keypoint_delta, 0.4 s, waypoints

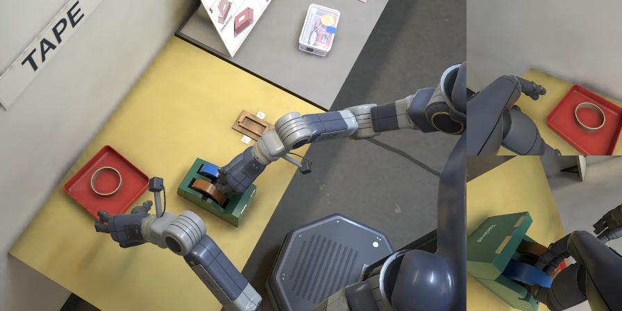R 43 1126 416, -47 84 27, -49 0 -87, 19, tips 15 27 124, 23 61 126, 6 61 125, -10 43 56, -22 42 51. L -195 1073 312, -17 82 55, 95 0 31, 96, tips 15 9 124, 24 -103 125, 6 -103 126, -10 -40 66, -21 -39 60. Base. Camera 2042, 5 92 39, 100 -5 0

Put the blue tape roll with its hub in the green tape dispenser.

R499502502505500507496500492t500495500i499505500m500505500r500500500l501499500 L500500500495500499504500501t500500501i500500500m500500500r500500500l500500500 B500500500
